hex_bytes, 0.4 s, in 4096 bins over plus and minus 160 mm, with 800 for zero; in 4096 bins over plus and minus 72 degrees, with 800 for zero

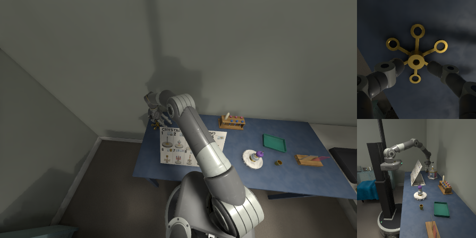R -188 860 604, 0 100 0, 91 0 -41, 34, tips 0 -31 175, 30 124 157, 0 26 177, -30 123 159. Base. Camera 905, 0 80 60, 100 0 0

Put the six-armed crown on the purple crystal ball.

7FB8088D1800800800BEA8007FE7F380080080080080080080080B808800800800
